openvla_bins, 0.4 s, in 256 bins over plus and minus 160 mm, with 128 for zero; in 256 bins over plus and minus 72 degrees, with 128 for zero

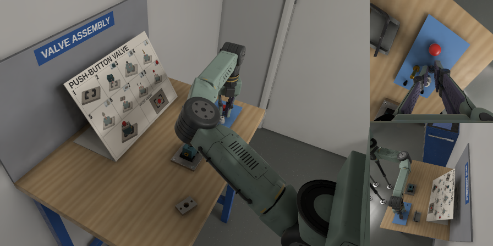R 153 -48 1148, -3 74 67, 100 -1 6, 13. Base. Camera 1628, 3 -74 -67

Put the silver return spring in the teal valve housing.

117 108 86 127 134 133 21 128 128 128
